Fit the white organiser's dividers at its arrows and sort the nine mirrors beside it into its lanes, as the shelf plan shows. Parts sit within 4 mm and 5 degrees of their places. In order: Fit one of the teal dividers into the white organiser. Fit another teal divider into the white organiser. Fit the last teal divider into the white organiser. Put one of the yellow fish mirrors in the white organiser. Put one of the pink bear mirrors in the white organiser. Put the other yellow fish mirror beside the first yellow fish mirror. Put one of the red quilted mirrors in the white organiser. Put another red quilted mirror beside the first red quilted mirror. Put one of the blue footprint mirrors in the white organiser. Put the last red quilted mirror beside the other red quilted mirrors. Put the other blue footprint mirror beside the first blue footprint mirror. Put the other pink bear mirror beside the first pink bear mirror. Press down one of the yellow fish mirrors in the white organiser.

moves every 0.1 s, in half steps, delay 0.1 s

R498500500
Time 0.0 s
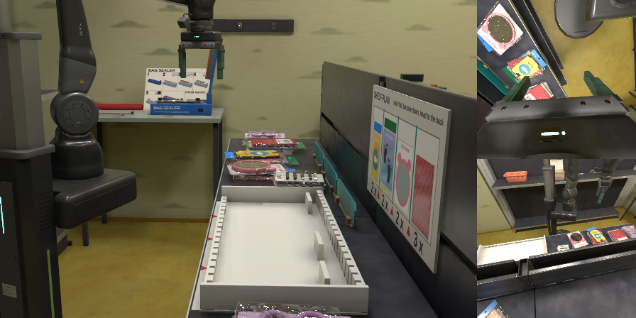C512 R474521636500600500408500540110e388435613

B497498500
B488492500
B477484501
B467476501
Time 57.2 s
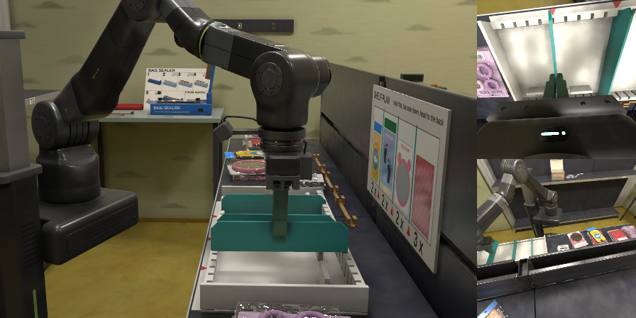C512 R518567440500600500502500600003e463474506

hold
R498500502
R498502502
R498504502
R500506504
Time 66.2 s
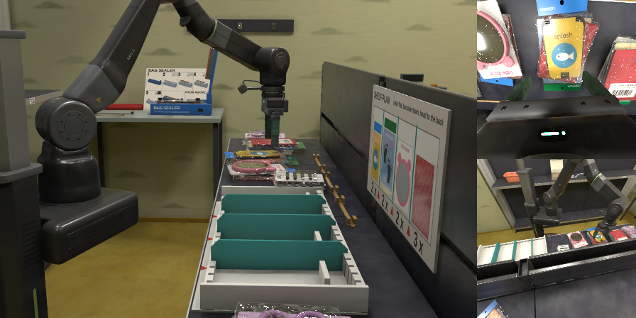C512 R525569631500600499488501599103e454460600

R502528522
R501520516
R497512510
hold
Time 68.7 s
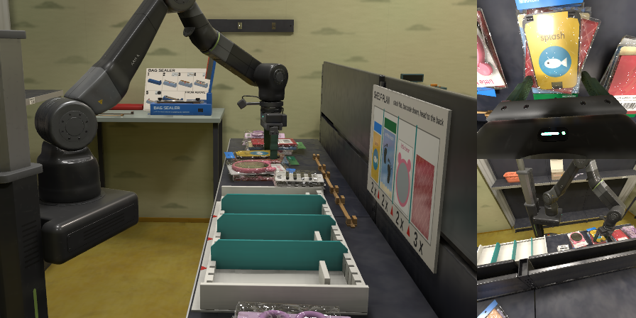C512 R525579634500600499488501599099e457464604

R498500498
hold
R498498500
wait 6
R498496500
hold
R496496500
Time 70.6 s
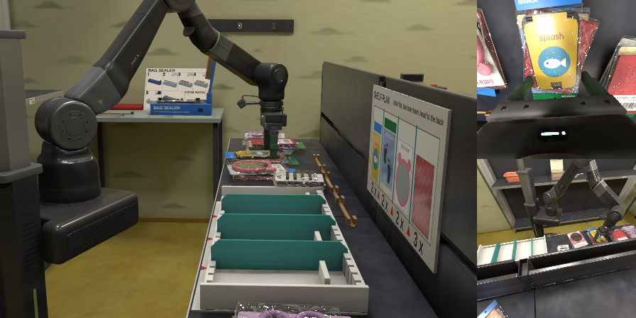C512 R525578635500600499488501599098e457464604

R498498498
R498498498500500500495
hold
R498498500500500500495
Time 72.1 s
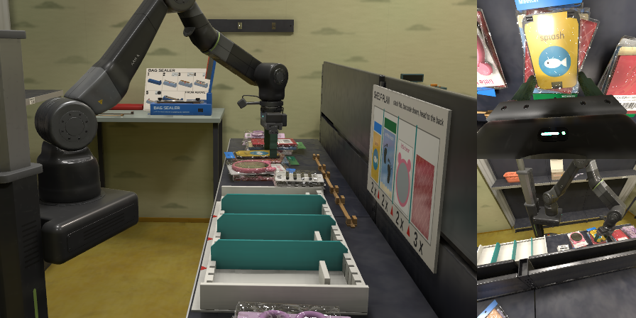C512 R525578634500600499488501599085e457464604

R496486498
R496482498
R498480498
R500482498
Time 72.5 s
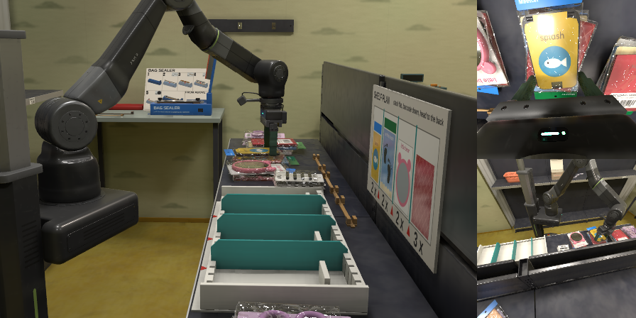C512 R525575634500600500488500599085e456463603

R498486500
R496490500
hold
hold
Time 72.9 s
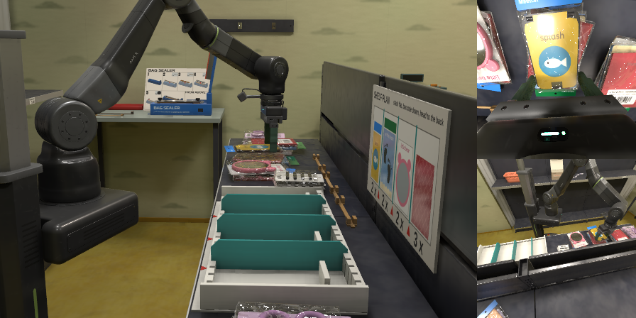C512 R525573634500600500488500599085e455462602

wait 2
R496490496500504500500
R495482490500508500500
R491472481500512498500
R490466475502518498500
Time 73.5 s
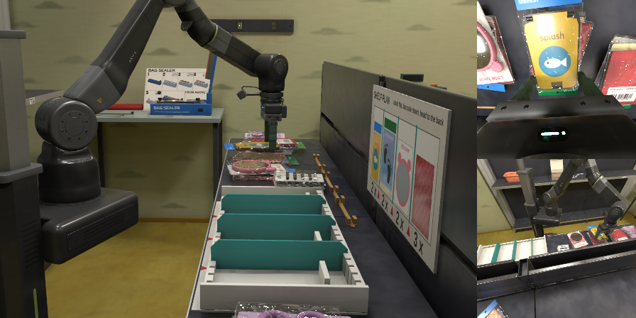C512 R524570632500600499494501600085e454460600

R488468469502524500500
R487476463500530502500
R485486459500532500500
R483492455500534500500
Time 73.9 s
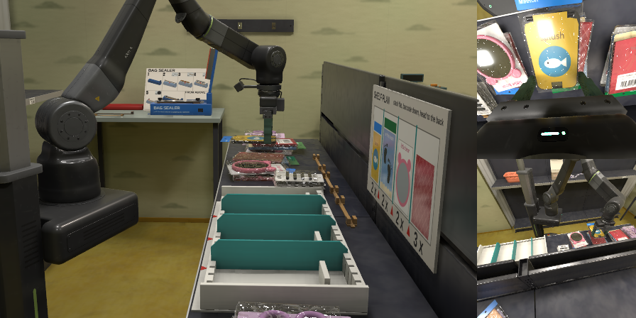C512 R522565625500600500515500599085e450455595

R485496455500536500500
R487496455498538500500
R485496453498536500500
R483496453500536500500
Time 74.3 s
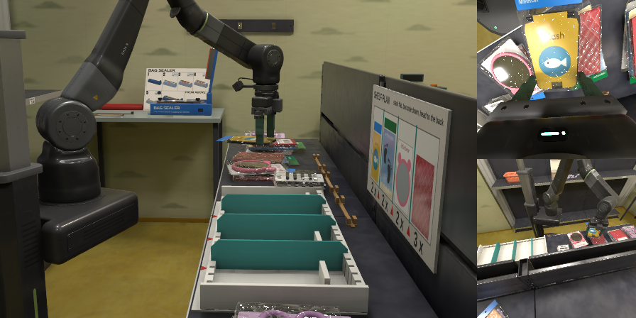C512 R519565615500600500541500591085e448452590

R485496453500536500500
R485496455500536500500
R485496457500536500500
R487496457500538500500
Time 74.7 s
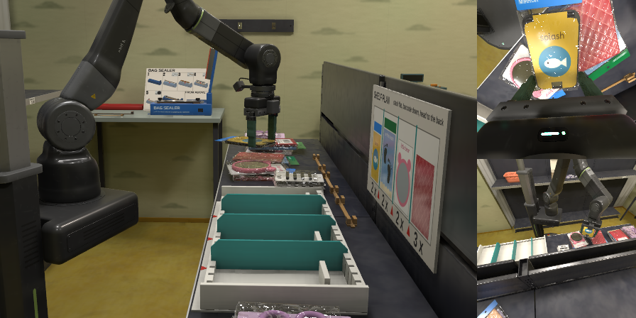C512 R517564605500600500565500576085e446449585

R489496455500538500500
R489494455500536500500
R485494455500536500500
R485496455500536500500
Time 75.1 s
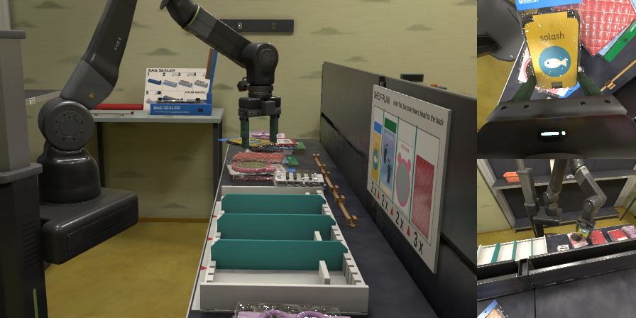C512 R515564595500600500584500555085e444447580

R485496455500536500500
R485496455500536500500
R485498453500536500500
R485498453500536500500
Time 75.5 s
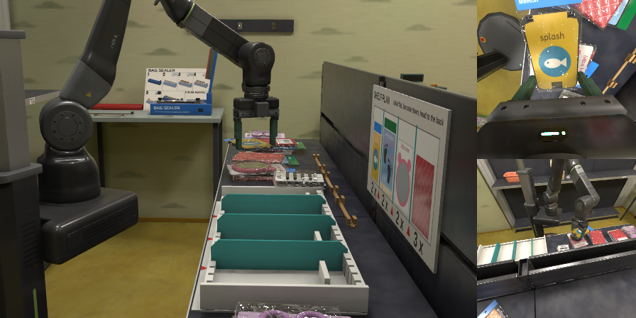C512 R512564585500600501595500530085e441445575

R485496453498536500500
R485494453498536500500
R483496455500536500500
R481498457500536500500
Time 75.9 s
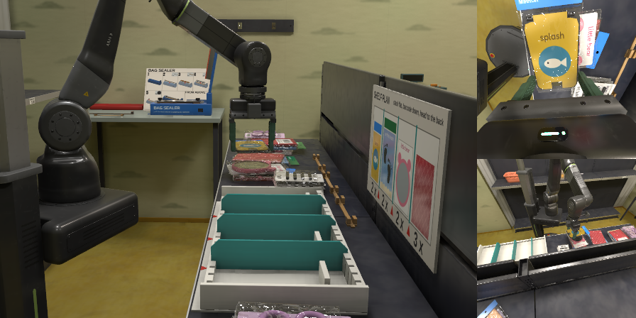C512 R509563575500600500600500503085e439444571

R483500455500538500500
R485500455500538500500
R483500453500536500500
R481500453500536500500
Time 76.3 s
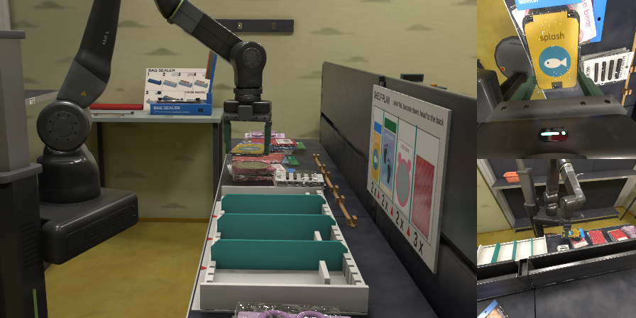C512 R506563565500600500597500475085e437443567

R481500453500536500500
R481500453500536500500
R481500453498536500500
R481500455498536500500
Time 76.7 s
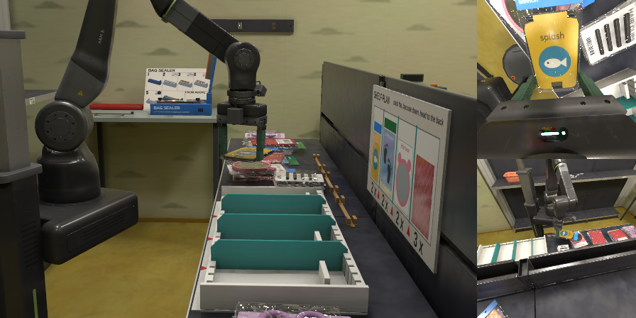C512 R503564554500600500586500449085e435442563

R481500457500536500500
R481498457500536500500
R483498455500536500500
R483500453500536500500
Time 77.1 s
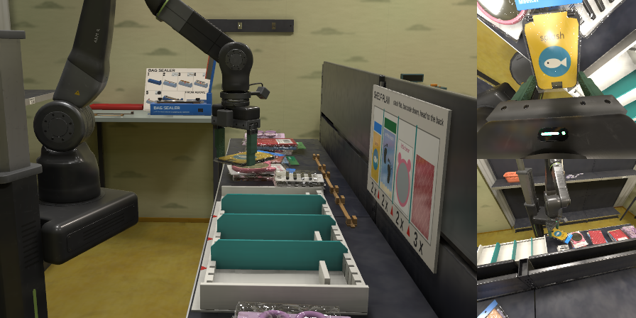C512 R499564544500600501569500428085e434441559

R483500453500538500500
R483500453498538500500
R483500453498536500500
R481500455500536500500
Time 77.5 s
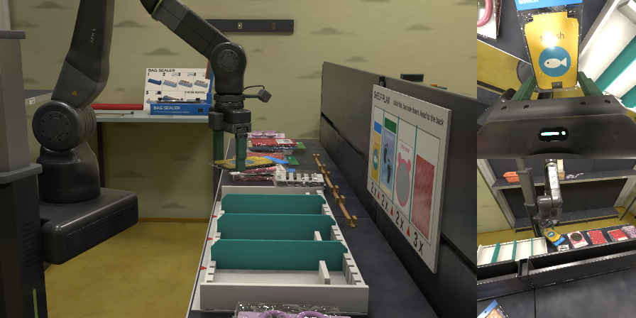C512 R496564534500600500546500411085e433441556

R479498454500536500500
R479498456498536500500
R481502459498534500500
R483506461500534500500
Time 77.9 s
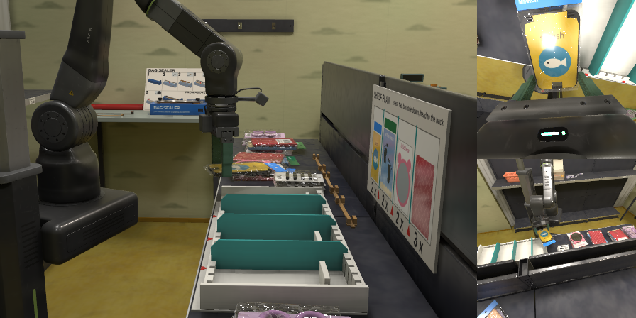C512 R492564524500600500520500402085e432441552

R485512465500530500500
R484514469500526500500
R488510475498520500500
R491506483498512500500
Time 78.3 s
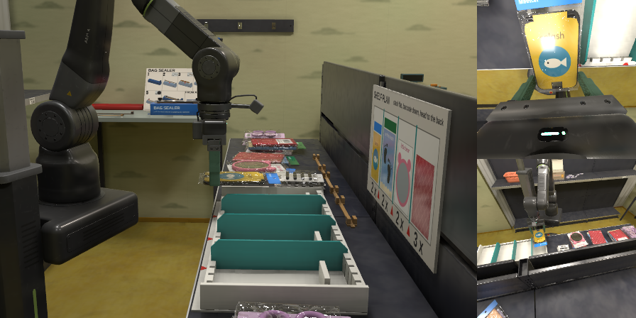C512 R489567517500600500500500400085e433441549

R494502494500506500500
hold
hold
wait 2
R500500502
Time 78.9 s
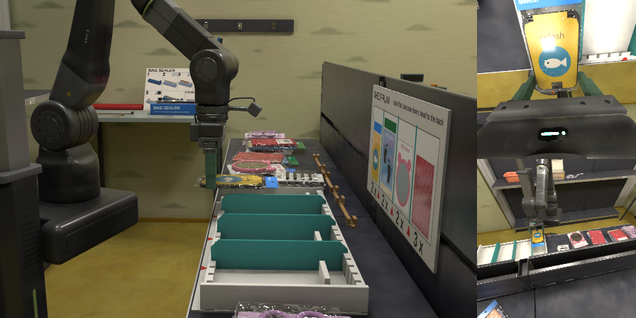C512 R489568516500600500498500400085e434442549

hold
hold
hold
R498502502
R498506502500500502500
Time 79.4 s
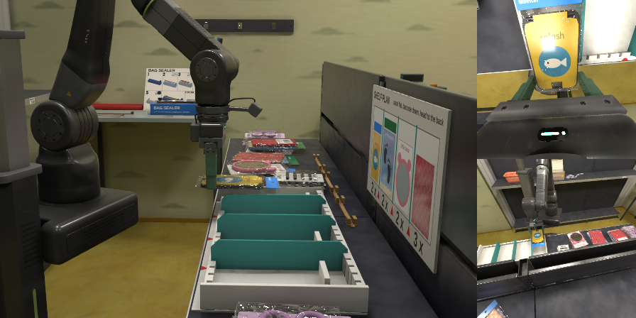C512 R489568516500600500498500400085e434442548

R498510502500500506500
R498514502499500508500
R498518502499500508500
R498518500499500508500
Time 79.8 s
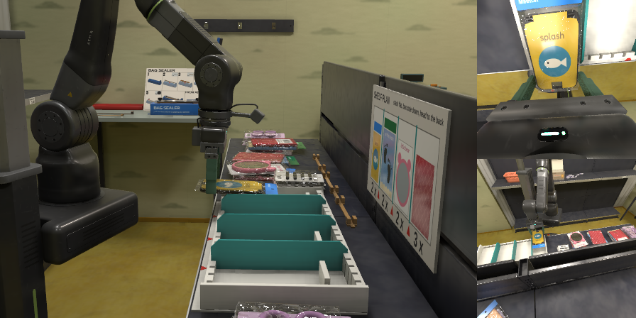C512 R488571516494600500498500400085e439444548

R498518500499500510500
R500518500499500510500
R500512502
R500506502500498502500
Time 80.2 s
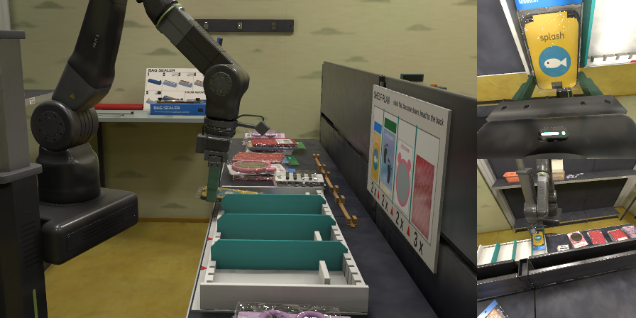C512 R489575515488599500498500400085e444446547

R498502502
hold
hold
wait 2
R500502502
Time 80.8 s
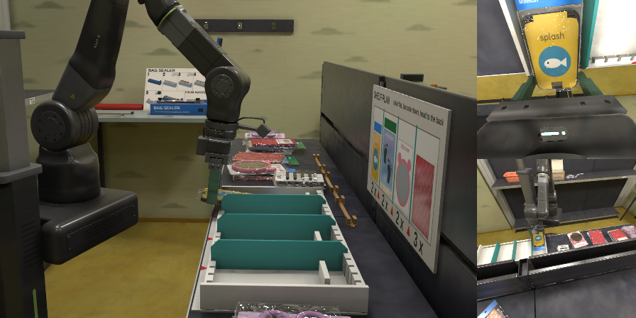C512 R489575516488599500498500400085e444446546

R500504502
R500504502
R498504502
R498504502
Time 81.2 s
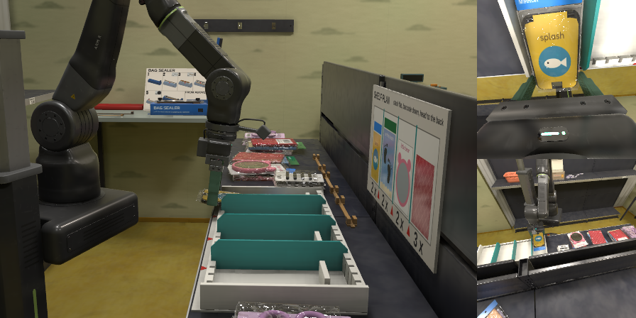C512 R489577516488599500498500400085e445447546

R498504502
R498504502
R498498502
hold
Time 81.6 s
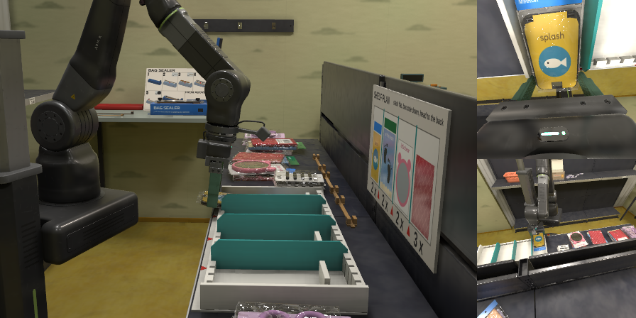C512 R489577516488599500498500400085e446447546

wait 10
R498500502500500500509
hold
R498498502500500500517
hold
hold
R500500502
hold
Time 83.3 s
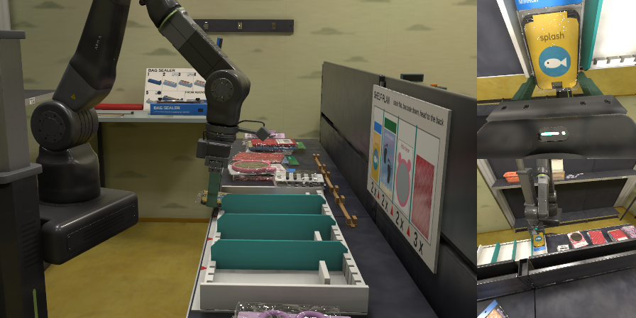C512 R488577516488599500498500400085e446447546

hold
hold
R496498500
R494498500
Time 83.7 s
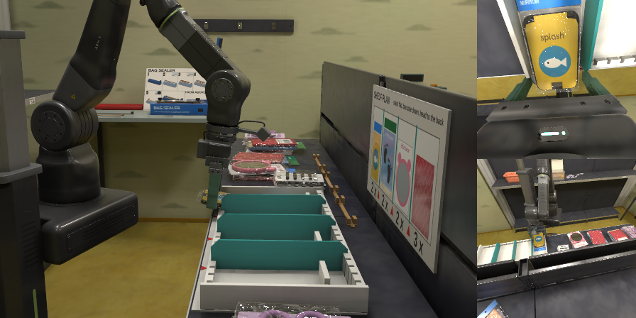C512 R489577516488599500498500400102e446447546

R490498501
R486500501500502498500
R480500501500502494500
R472500502501500492500
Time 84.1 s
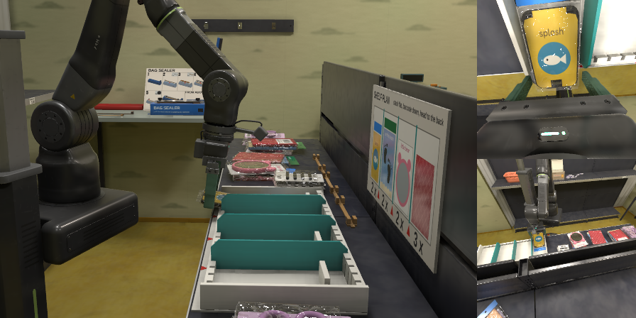C512 R486577516489599500498500400102e443446546

R468498504501500490500
R468500504499500490494
R470502502499500490500
R474502500501500492500
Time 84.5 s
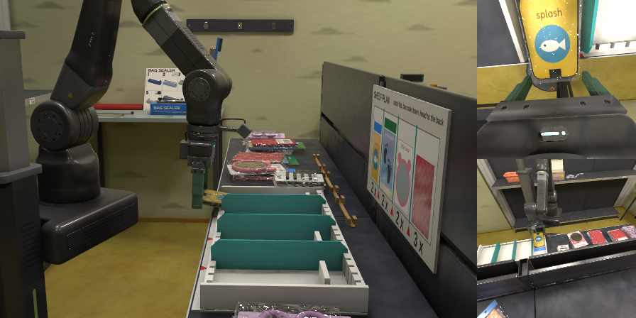C512 R480577516496600500498500400102e437443547

R482500501500500494500
hold
hold
R500500502500500500495
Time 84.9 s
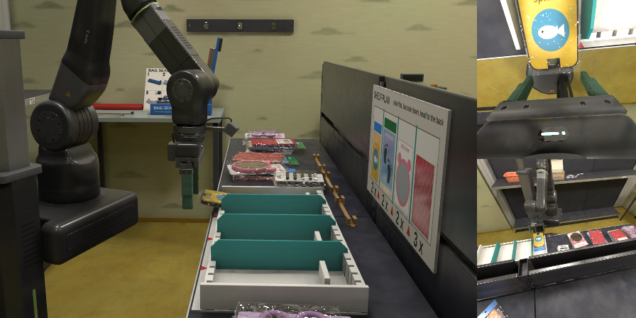C512 R477578516500600500498500400096e435442547

hold
R498500500500500500495
hold
R498498502500500500495
